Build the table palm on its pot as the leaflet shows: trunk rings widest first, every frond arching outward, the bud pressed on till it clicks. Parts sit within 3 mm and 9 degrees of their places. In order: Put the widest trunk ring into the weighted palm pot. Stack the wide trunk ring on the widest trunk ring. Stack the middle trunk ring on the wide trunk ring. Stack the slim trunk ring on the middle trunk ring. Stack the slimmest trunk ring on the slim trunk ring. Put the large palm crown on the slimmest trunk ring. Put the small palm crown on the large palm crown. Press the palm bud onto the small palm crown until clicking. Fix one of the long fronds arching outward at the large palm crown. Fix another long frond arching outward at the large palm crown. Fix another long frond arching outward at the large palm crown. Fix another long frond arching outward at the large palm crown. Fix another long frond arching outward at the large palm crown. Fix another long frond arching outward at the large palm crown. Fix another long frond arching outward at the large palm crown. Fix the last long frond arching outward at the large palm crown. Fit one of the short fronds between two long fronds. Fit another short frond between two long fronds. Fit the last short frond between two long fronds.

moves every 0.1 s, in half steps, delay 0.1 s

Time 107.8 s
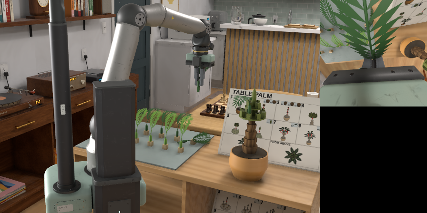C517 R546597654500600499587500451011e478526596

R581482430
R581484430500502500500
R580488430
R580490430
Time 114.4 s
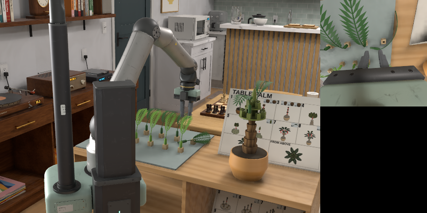C517 R532644682497600494588500453026e489539621

R473556512
R490540506
R499520502
hold
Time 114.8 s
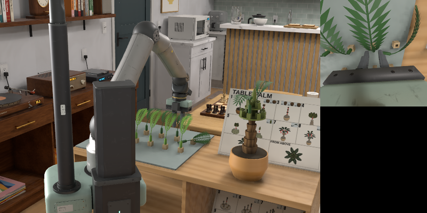C517 R525656685497600494588499453026e489543627

R500500500
hold
R500504500
R500516500
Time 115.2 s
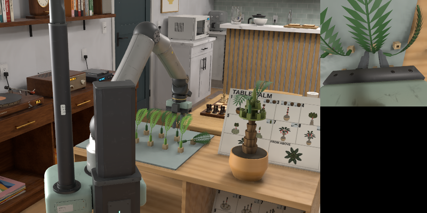C517 R525657686497600494588500453026e490543628

R498528499499498502500
R498530499
R500526500
R500516500
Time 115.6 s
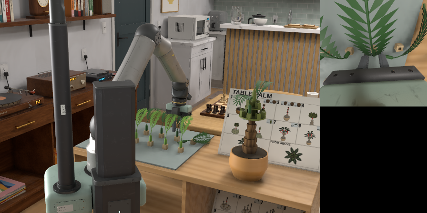C517 R525662685497600494589500454026e491545630

R500506500500500500474
hold
hold
hold
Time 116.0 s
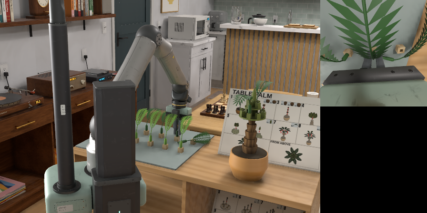C517 R525664685497600494589500454011e492546630

R500494500
R500476500
R500456500500502500500
R499436502500508500500
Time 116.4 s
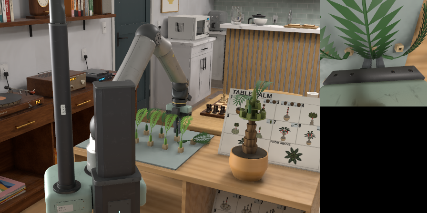C517 R525661685497600494589500453011e491545630

R501422503500520500500
R508412502500536500500
R517410498500550500500
R523416495500556500500
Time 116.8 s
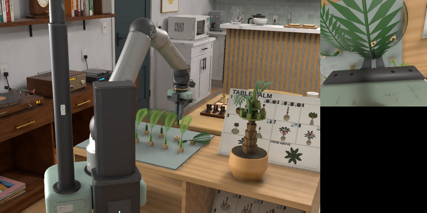C517 R526643686496600495577500436011e486540624

R529426489500556500500
R535436485500556500500
R537442482500558500500
R539450478500558500500
